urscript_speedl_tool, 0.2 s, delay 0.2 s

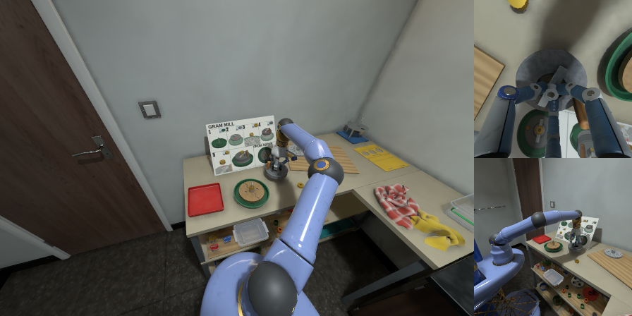R 225 605 660, 0 100 -1, -100 0 -9, 16, tips 0 -18 144, 11 8 144, -13 9 144. Base. Camera 683, 0 64 77, 100 0 0

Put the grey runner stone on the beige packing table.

speedl(in_tool([0.000, -0.002, 0.039, 0.00, 0.01, 0.06]), a=5)
rq_move(252)
set_thumb([0.000, 0.000, 0.000])
set_index([0.000, 0.000, 0.000])
set_middle([0.000, 0.000, 0.000])
set_base([0.000, 0.000, 0.00])
